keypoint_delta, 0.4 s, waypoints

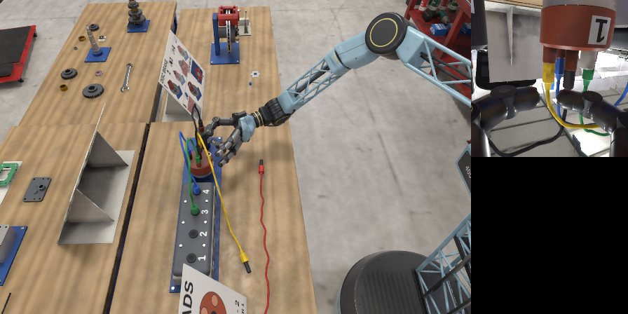R -124 931 874, -92 12 -38, 38 2 -92, 17, tips 0 -23 159, 30 104 172, 0 18 160, -30 104 172. Camera 1928, -3 77 64, 100 3 0

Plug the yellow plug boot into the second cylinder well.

R585480501498514510506521493t500497499i500520486m500506500r500520485
